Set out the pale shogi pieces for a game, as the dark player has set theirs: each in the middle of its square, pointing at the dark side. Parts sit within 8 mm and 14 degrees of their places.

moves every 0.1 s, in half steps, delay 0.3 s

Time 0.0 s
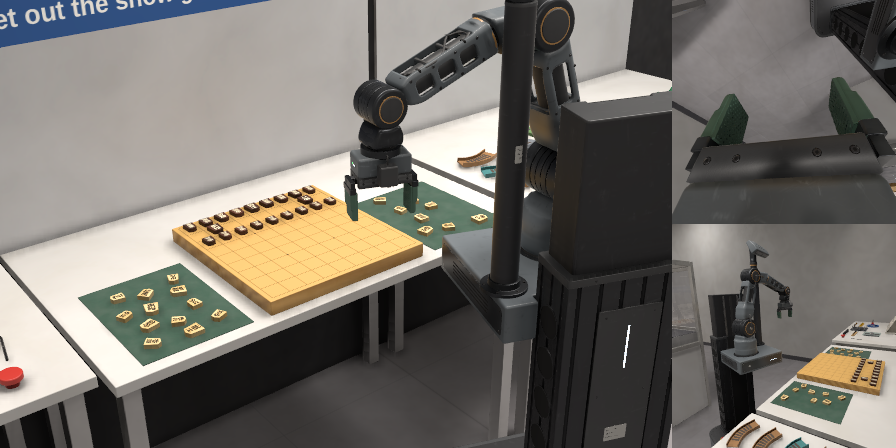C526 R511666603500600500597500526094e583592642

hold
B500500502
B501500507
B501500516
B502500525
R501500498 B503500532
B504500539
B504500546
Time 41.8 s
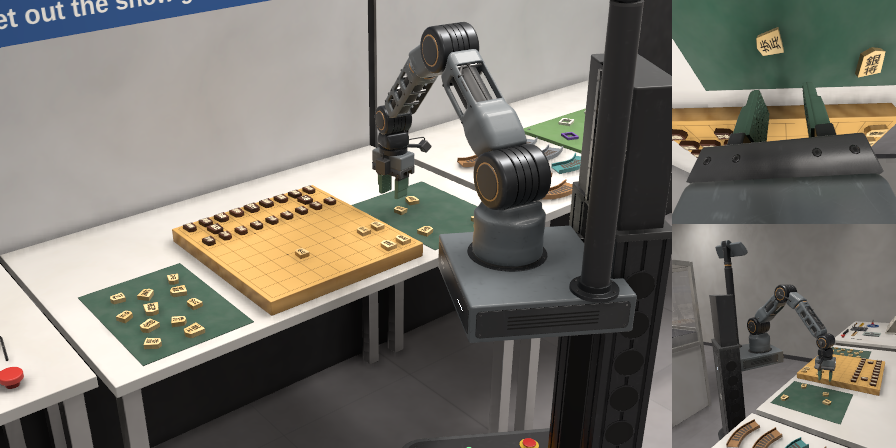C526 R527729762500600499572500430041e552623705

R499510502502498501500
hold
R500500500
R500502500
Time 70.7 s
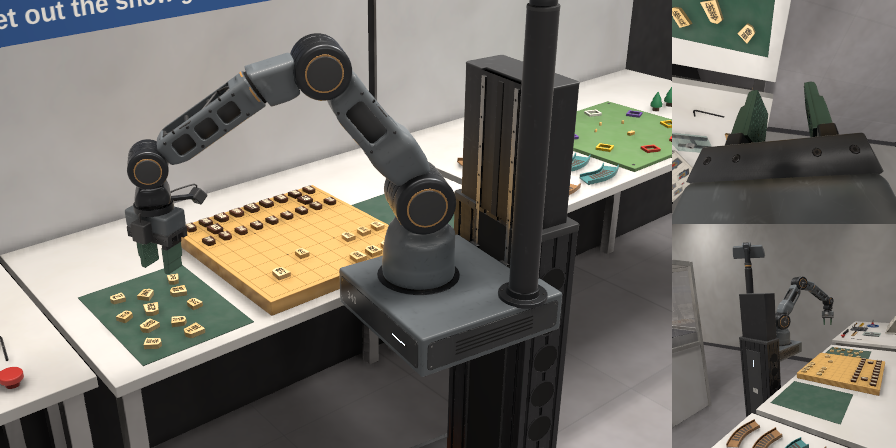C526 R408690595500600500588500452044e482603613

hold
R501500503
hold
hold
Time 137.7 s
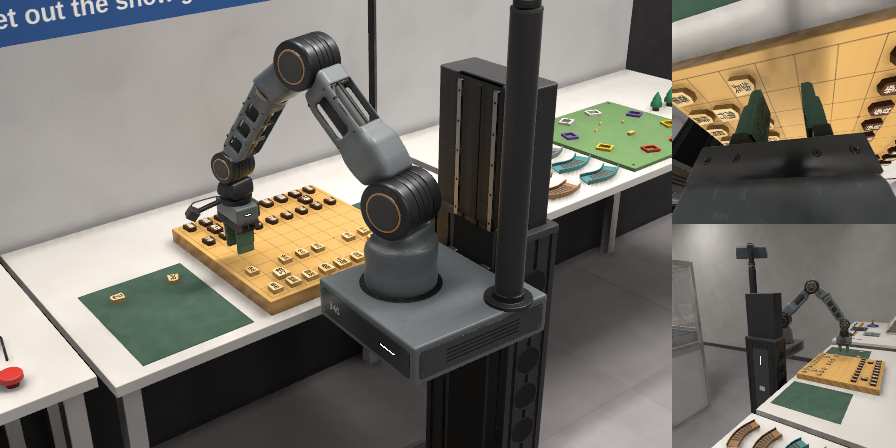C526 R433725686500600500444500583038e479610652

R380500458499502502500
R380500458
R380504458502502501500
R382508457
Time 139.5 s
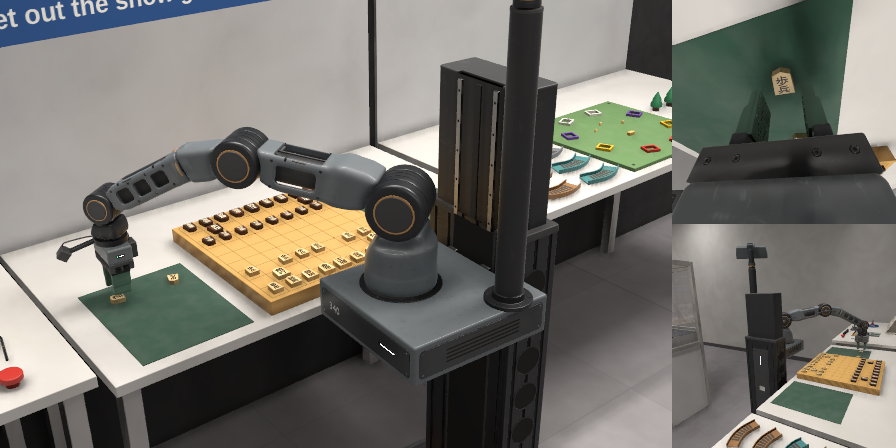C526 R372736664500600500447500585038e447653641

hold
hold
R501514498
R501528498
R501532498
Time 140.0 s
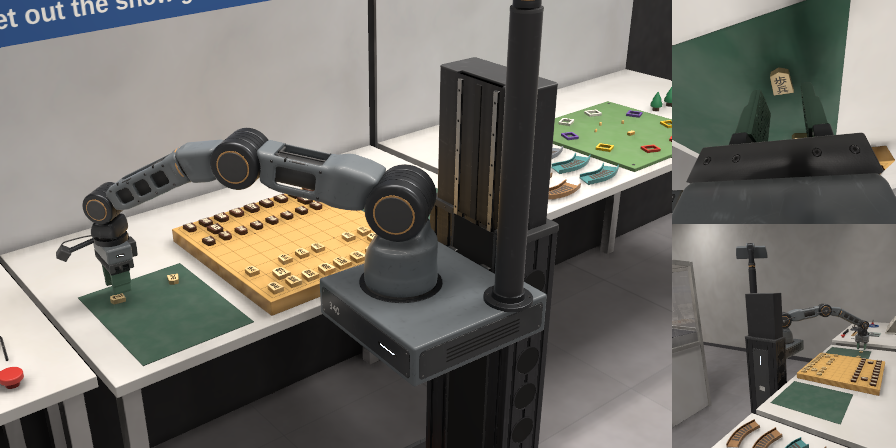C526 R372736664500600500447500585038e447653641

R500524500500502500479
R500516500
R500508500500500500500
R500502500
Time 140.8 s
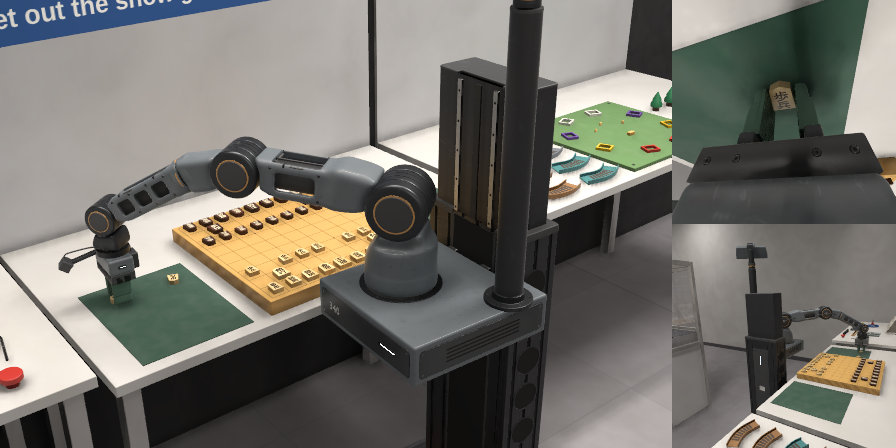C526 R372742664500600500447500585025e446658641

hold
R500476500500500500504
R503450499500502500500
R513430501500514500500
R530430505500526500500
R562440514500542500500
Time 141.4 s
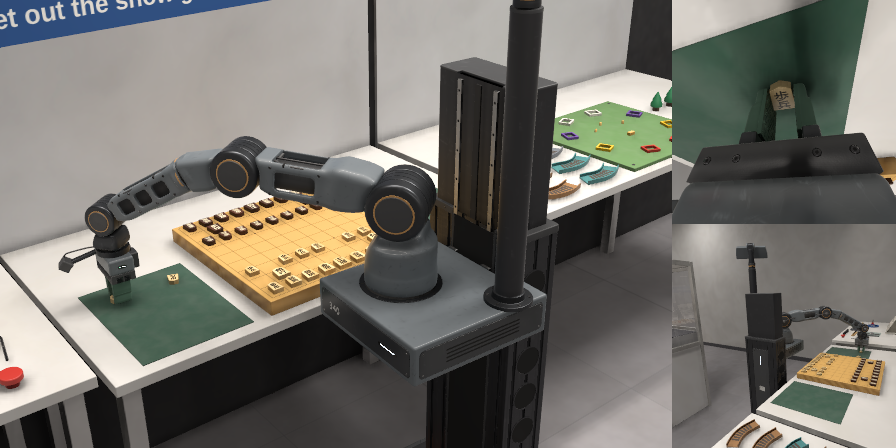C526 R372739664500600500447500585024e447654641

R594456520500552500500
R614476523498556499500
R621490523498558499500
R622500524499560497500
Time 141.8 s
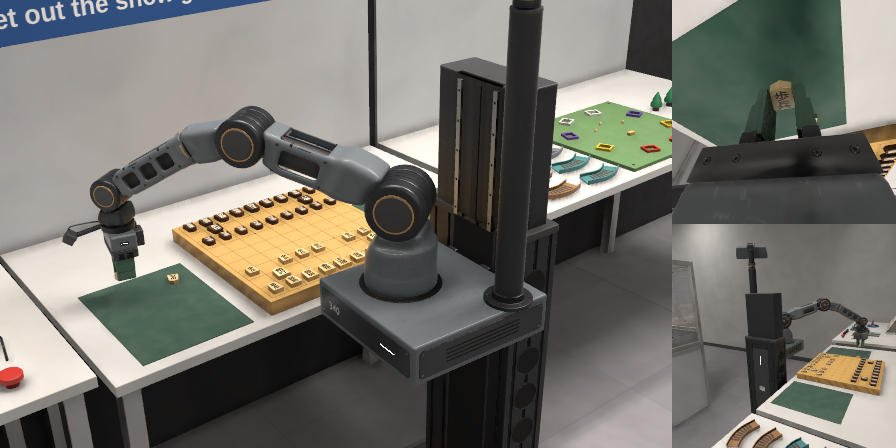C526 R378727665499600500463500593024e451639641

R624500525501560498500
R621500526501558498500
R621502526498558499500
R620502525498558499500
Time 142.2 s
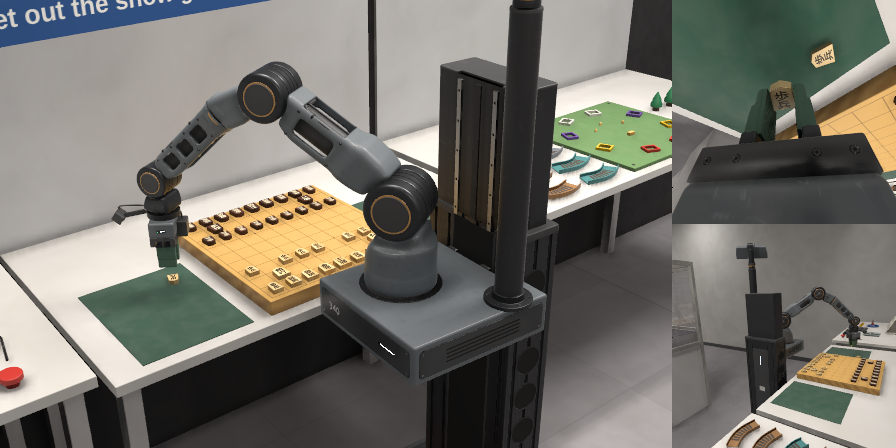C526 R406724671500600500509500600024e467617644

R622502524500560500500
R615504522501558498500
R603508521501556498500
R579514518499548497500
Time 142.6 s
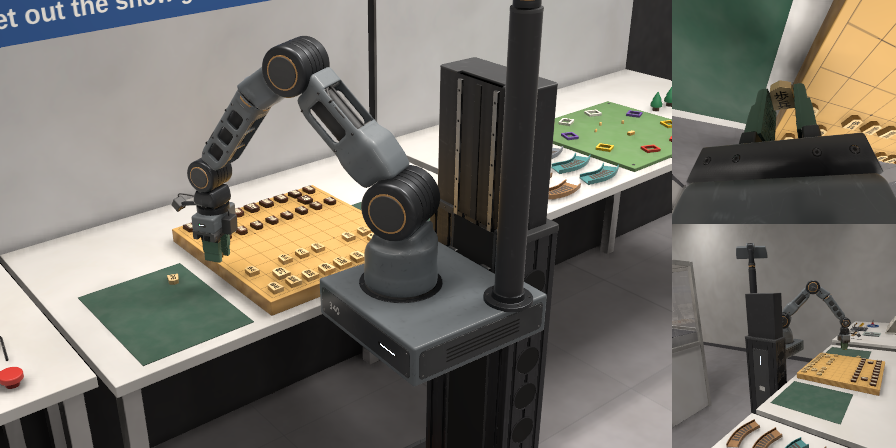C526 R428724675499600500545501589024e476610646

R553516513500536500500
R527512506500520500500
hold
hold
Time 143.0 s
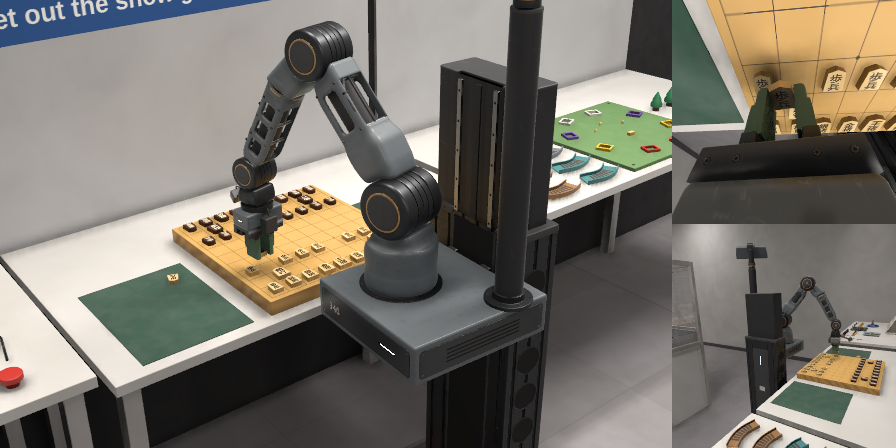C526 R450726680500600500578500563024e486605650

hold
hold
R499514502
R499526502
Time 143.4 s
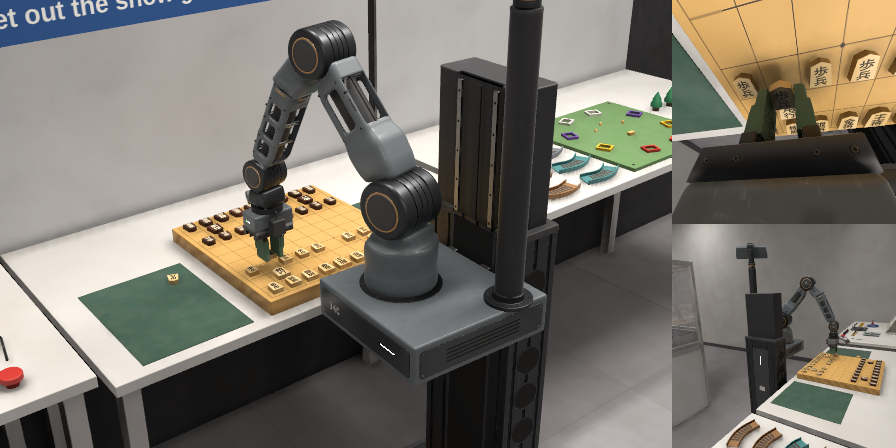C526 R453727680500600500581500558024e486605650

R499530502
R498524499
R498516499
R500510500500498500510
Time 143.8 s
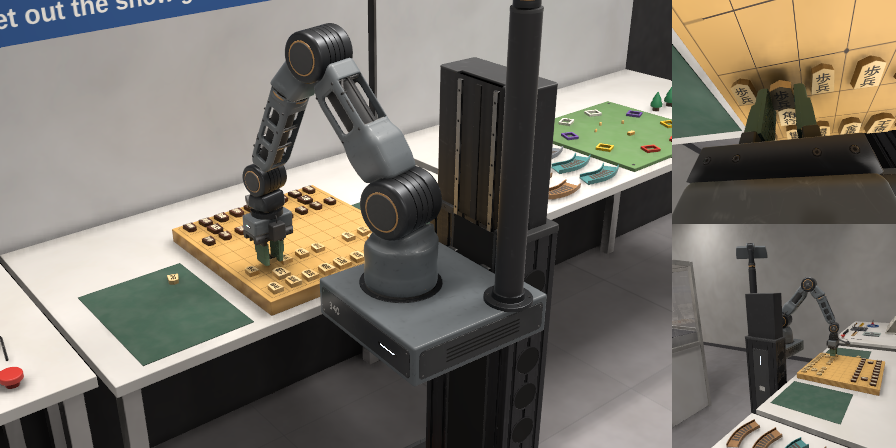C526 R453731680500600500581500558024e485606651

R500506500500498500508
R500502500500500500500
hold
hold
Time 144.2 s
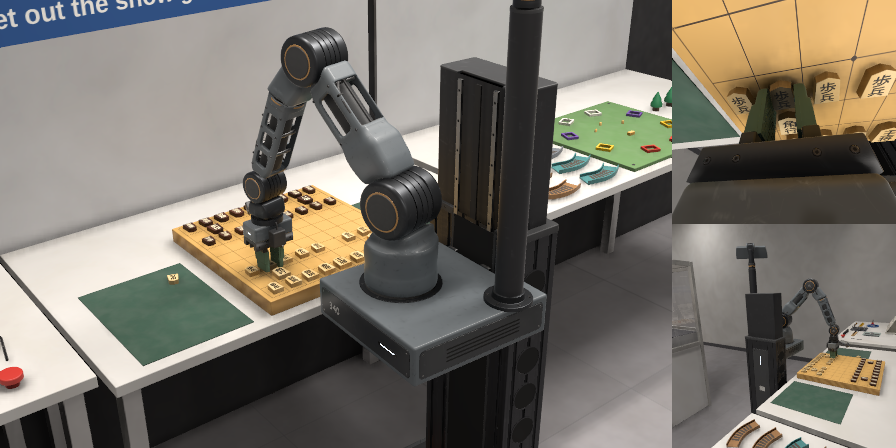C526 R452734680500600500581500559024e483609653

hold
hold
hold
R500478500
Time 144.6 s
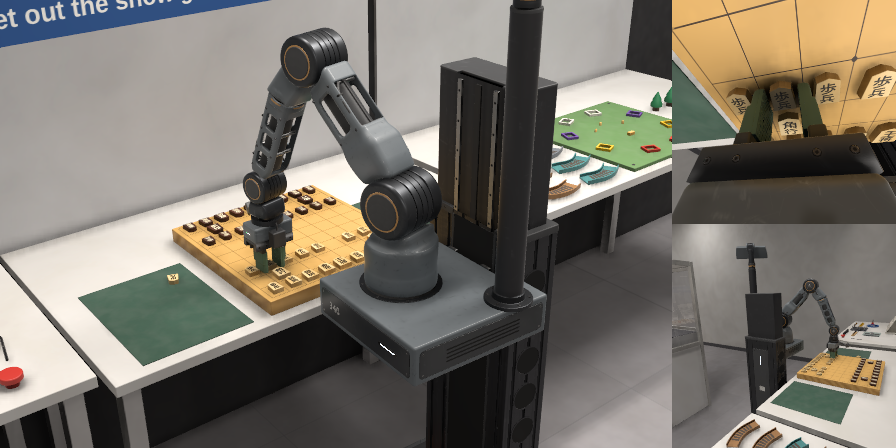C526 R452734680500600500581500559032e483609653

R496458500500498500500
R473456501500486500500
R443468504500470500509
R411482505501454498500
R392492504500442500500
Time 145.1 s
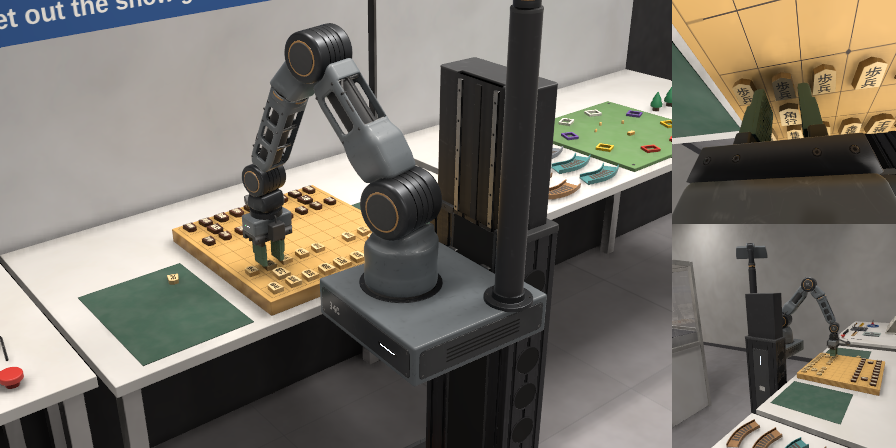C526 R452728680500600500580500560032e485607651

R381498504500436500500
R381500507500434500500
R382502505500434500500
R384508506500434500500
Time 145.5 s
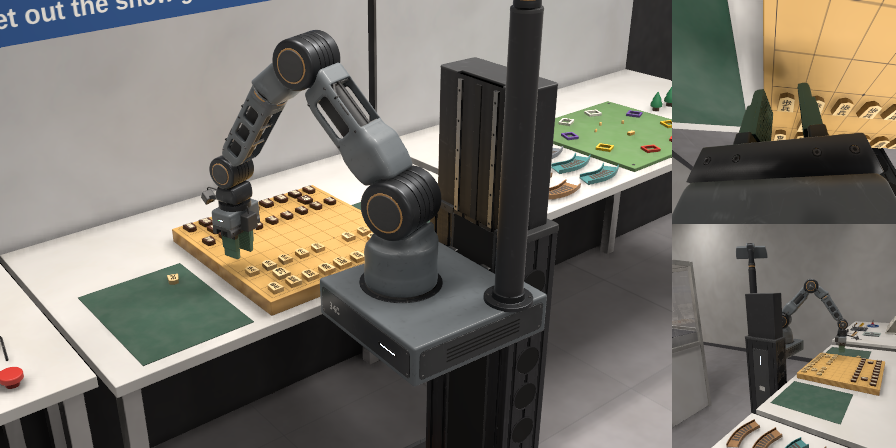C526 R429725681500600500550500587040e476611649

R394526505499436502500
R411540505499438502500
R441548502501448503500
R468544501502460501500
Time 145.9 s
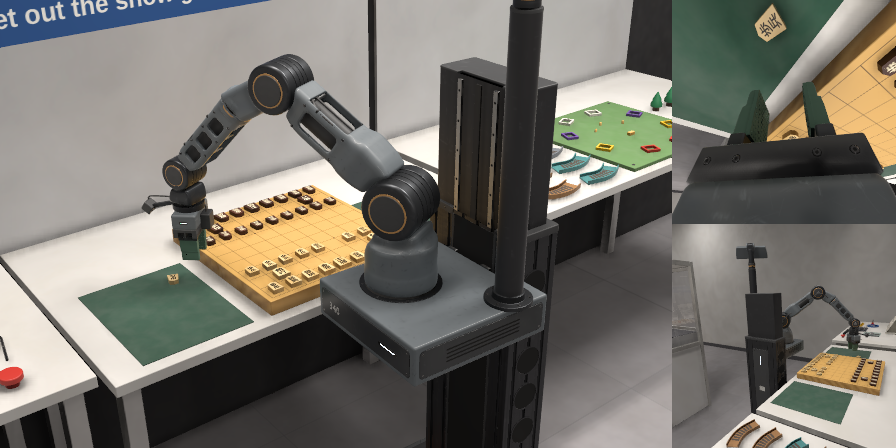C526 R406727682501600500504500600041e464624650

R490528501502478501500
hold
R502500501499500502500
hold
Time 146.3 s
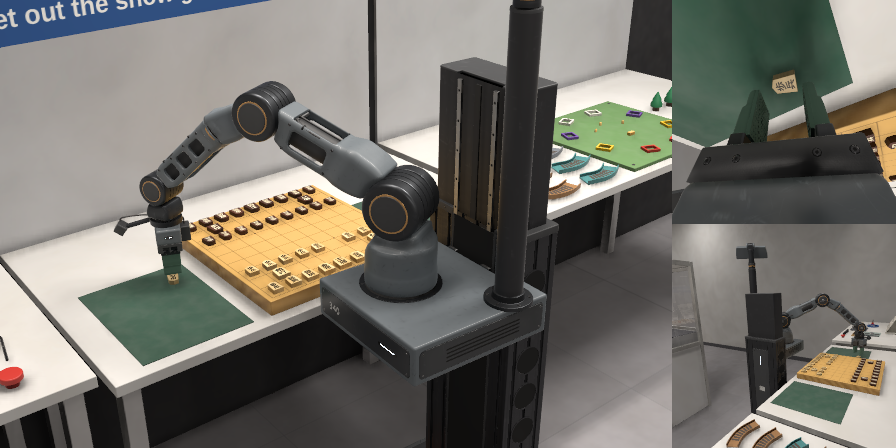C526 R397736683501600500474500597041e458635651

hold
R499514502
R497528501
R498532499
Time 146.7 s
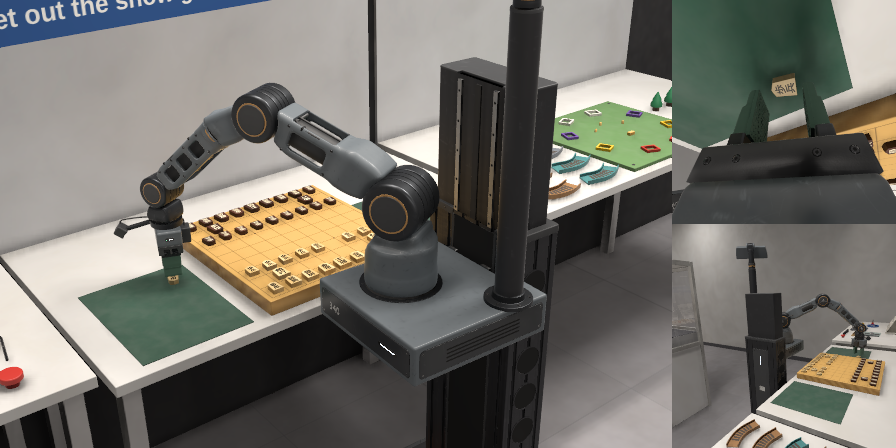C526 R397736683500600500474500597041e458635652

R501524498500500500481
R501516498
R500508500
R499502502
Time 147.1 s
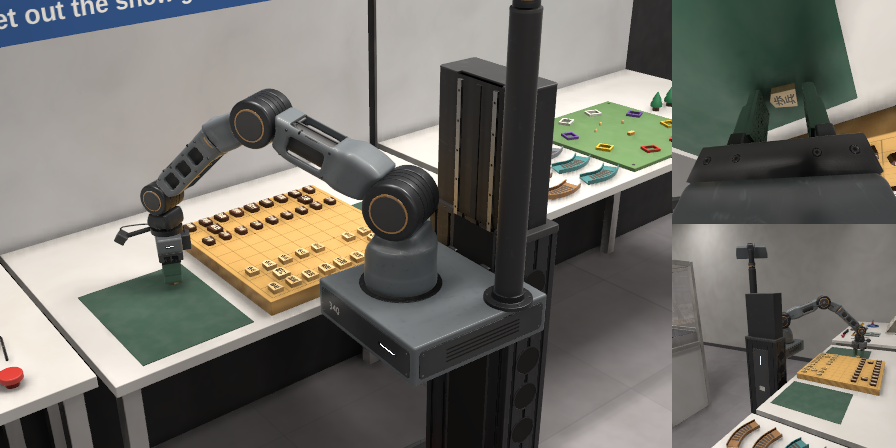C526 R397741683500600500474500597041e456638652

hold
hold
hold
hold
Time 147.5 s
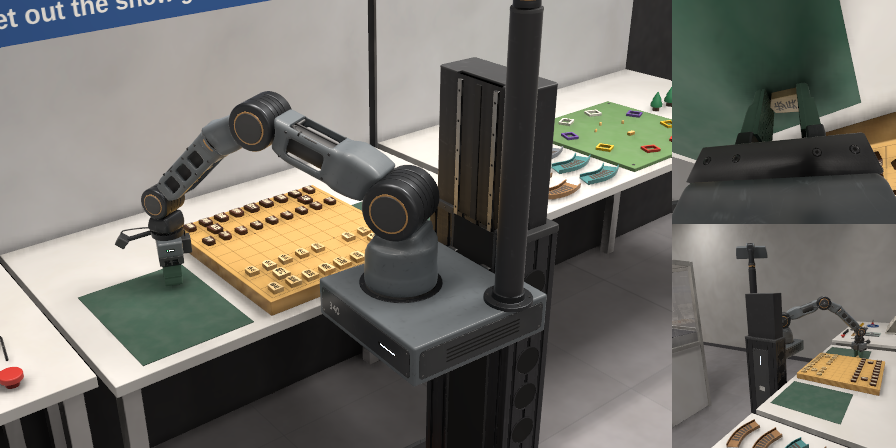C526 R397742683500600500474500597029e456639652

hold
R500476500
R503450499500502500500
R511434502500518500500
R524436506500538500500
R551442514500560500500
R577452521500576500500
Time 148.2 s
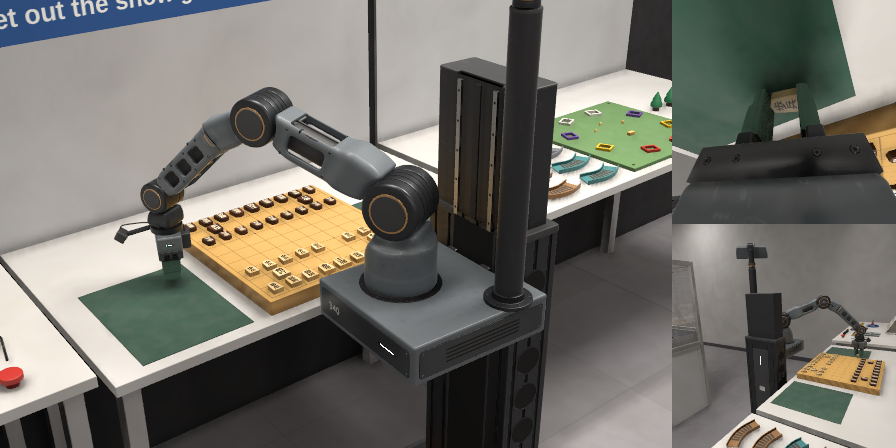C526 R397737683500600500475500597029e457636652

R594472528498582499500
R599492528499584497500
R603500528499586497500
R606500528500586500500
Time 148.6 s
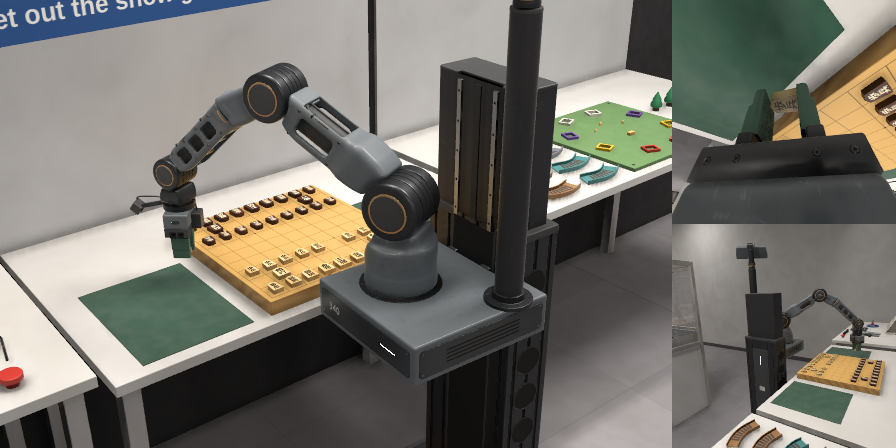C526 R407725686499600500514500599029e466623651

R605500530500584500500
R603500528500584500500
R603500528501584498500
R603500528501584498500
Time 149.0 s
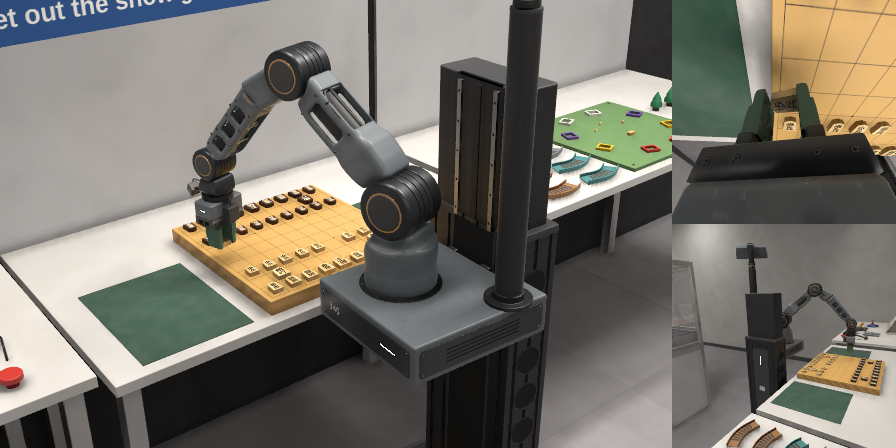C526 R428724692500600500569500573029e476614654

R600500529500584500500
R602500530498584499500
R603500528498584499500
R601502527501584498500
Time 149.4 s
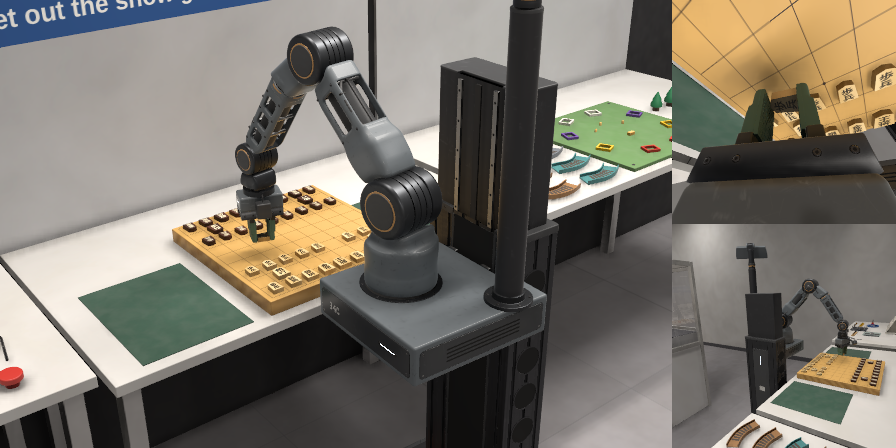C526 R450724698500600500598500520029e486609657

R595504526501584498500
R586508525501580498500
R567512522500568500500
R545516515500550500500
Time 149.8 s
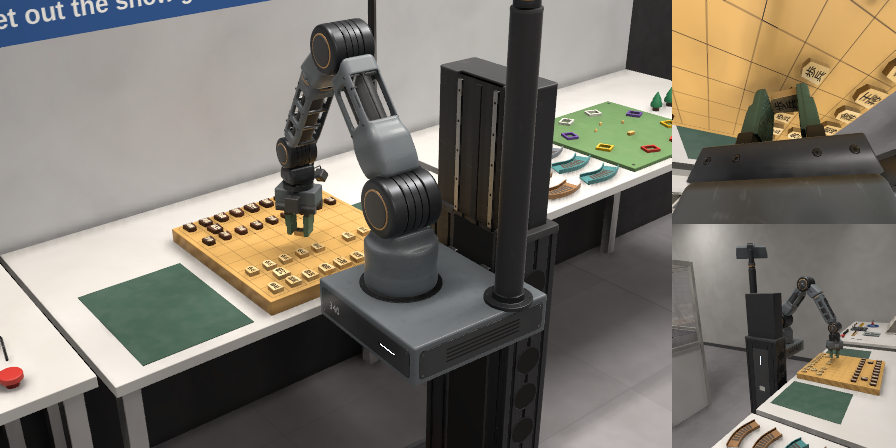C526 R471724704499600500592500460029e497606660

R523510505501528498500
R506504502501510498500
hold
hold
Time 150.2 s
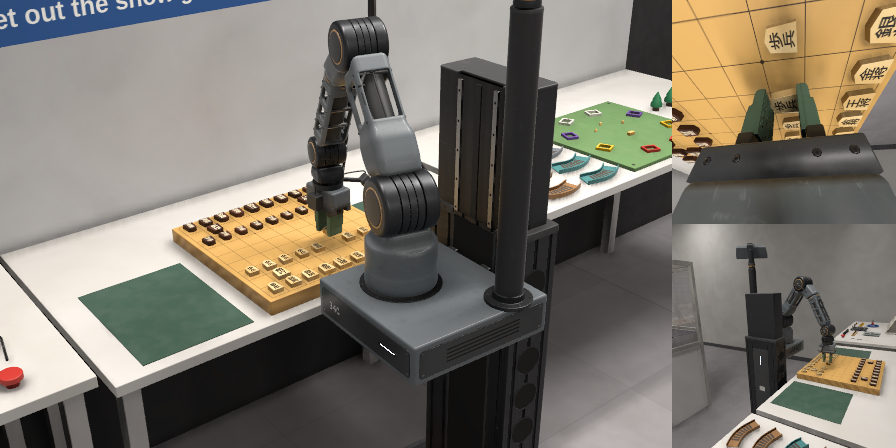C526 R486727708499600500562500421029e503606664

R500514500500498500500
R500526500
R502530501500498500500
R501524503
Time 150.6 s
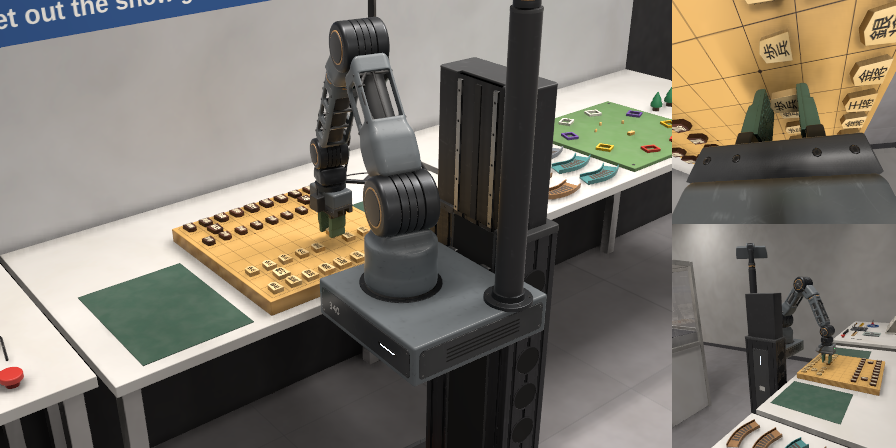C526 R487727708500600500558500418029e503607664

R500516500
R498510499500500500510
R498506499500500500509
hold
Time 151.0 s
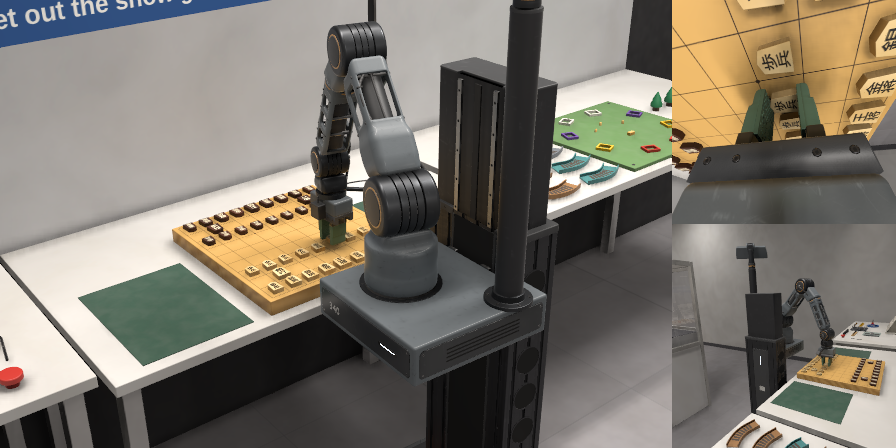C526 R487733708500600500559500419029e502610668

hold
hold
hold
hold
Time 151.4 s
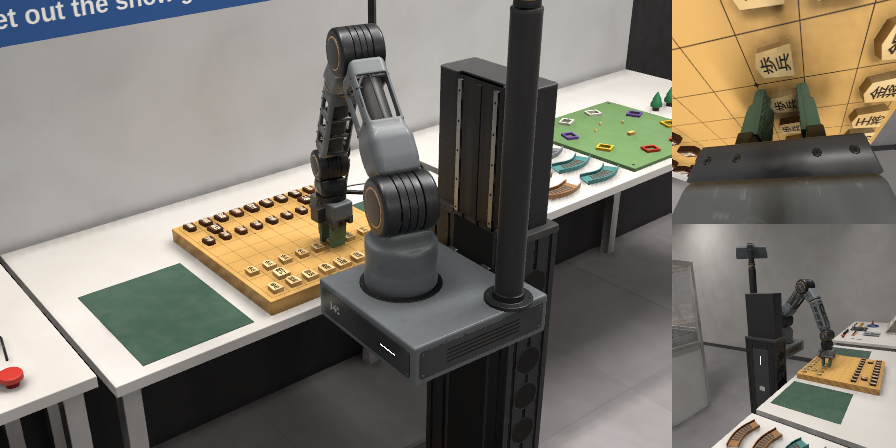C526 R487734708500600500559500419033e502610668

hold
R500476500
R500452500
R502432497
R506424494500500500540
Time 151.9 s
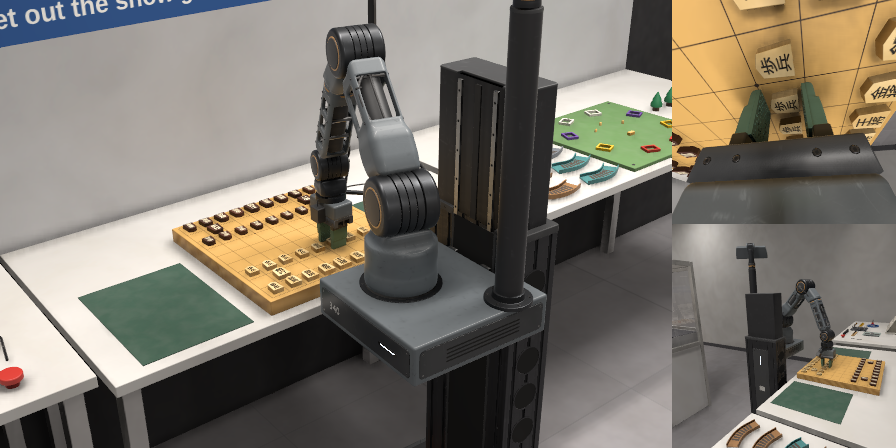C526 R487734708500600500559500419038e502609667

R511404486500500500540
R519394474498500499540
R532414454498500499540
R544444440498500499540
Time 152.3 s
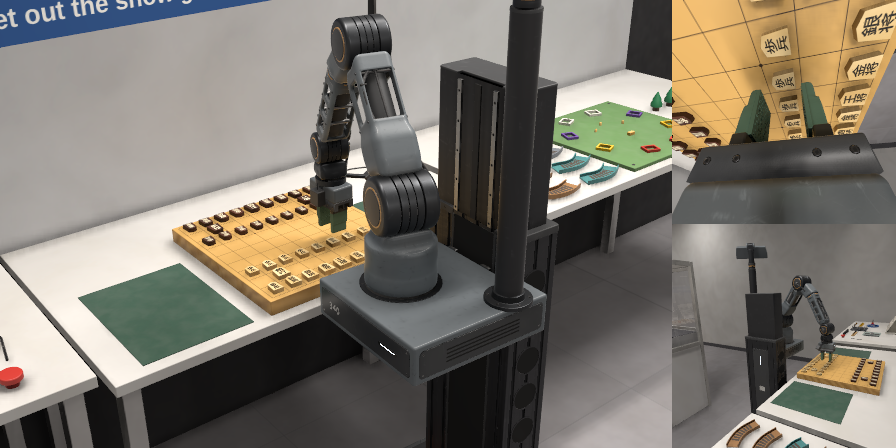C526 R487721708500600501559501419038e505603660

R544476440500500500533
R535494453
R520502473
hold
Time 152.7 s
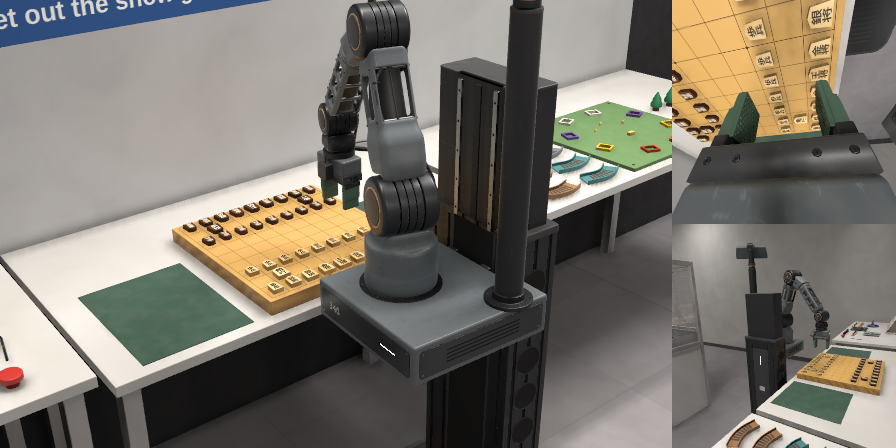C526 R494703698500600500559500419074e514593639

R501500498498500499500
hold
hold
hold
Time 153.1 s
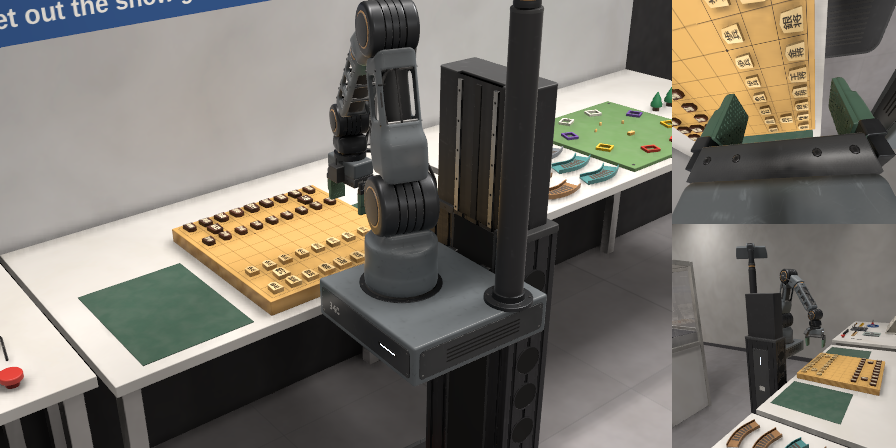C526 R498703693500600501559501419094e515592636

hold
hold
hold
hold
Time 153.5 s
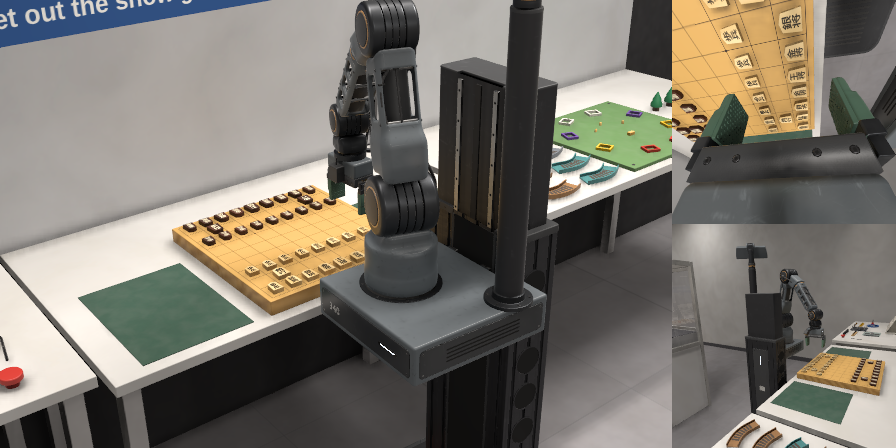C526 R498703693500600500559500419094e515592636

hold
hold
hold
hold
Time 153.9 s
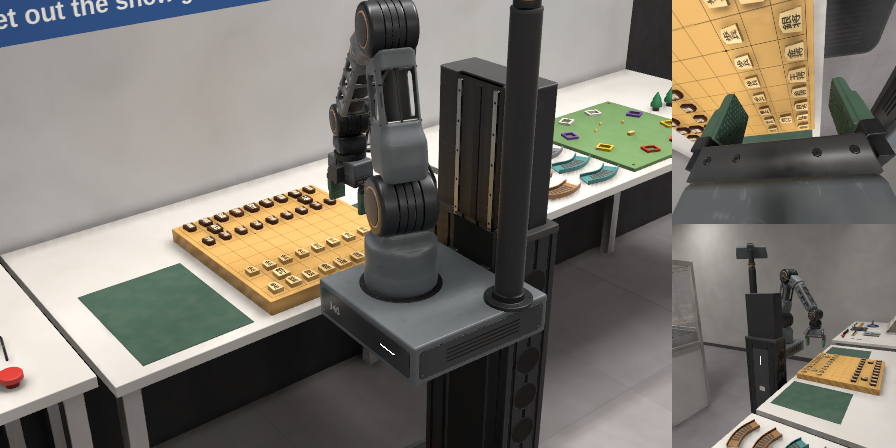C526 R498703693500600500559500419094e515592636

done
